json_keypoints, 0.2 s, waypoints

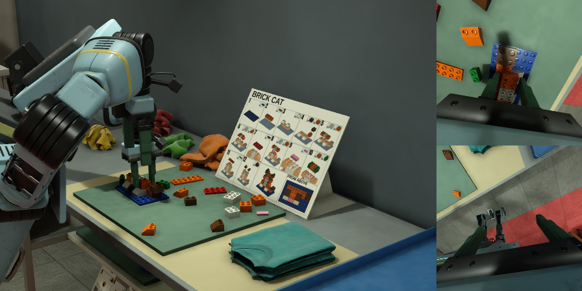R 317 -294 1139, 0 0 -100, 0 -100 0, 110. L 480 245 857, 0 0 -100, -98 -19 0, 41. Base. Camera -59 -1663 1613, 36 88 -31, 92 -38 -1
{"right": {"points": [316.5, -293.8, 1259.2, 316.5, -228.7, 1139.2, 316.6, -358.7, 1139.2]}, "left": {"points": [479.8, 244.9, 977.4, 450.1, 239.2, 857.3, 509.6, 250.7, 857.4]}, "base": [0.0, 0.0, 0.000]}

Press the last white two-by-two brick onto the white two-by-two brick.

{"right": {"points": [316.5, -293.8, 1259.1, 316.6, -228.8, 1139.1, 316.7, -358.8, 1139.2]}, "left": {"points": [479.8, 244.9, 1002.3, 450.1, 239.2, 882.3, 509.6, 250.7, 882.4]}, "base": [0.0, 0.1, 0.000]}
